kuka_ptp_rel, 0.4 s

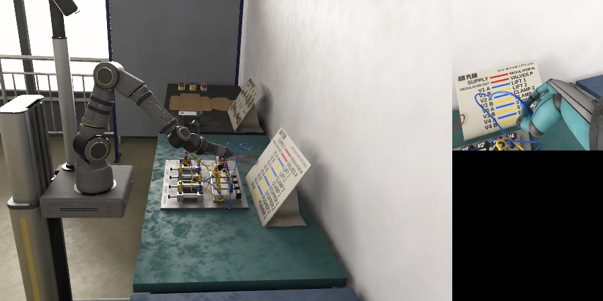R joints -38 11 -49 127 -62 -33 119, 540 38 256, 40 70 -59, 87 -50 -1, 1, tips 16 28 91, 15 47 91, 6 38 53. Torso joints 594. Base. Camera 401 -1285 832, 10 92 -39, 99 -8 6

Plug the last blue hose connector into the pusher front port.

PTP_REL {A1 -0.15, A2 -0.41, A3 -0.06, A4 0.27, A5 0.08, A6 0.20, A7 -0.30}
GRIP(0.0)
SET_base({forward -4.8, left 1.0, turn_left 0.00})
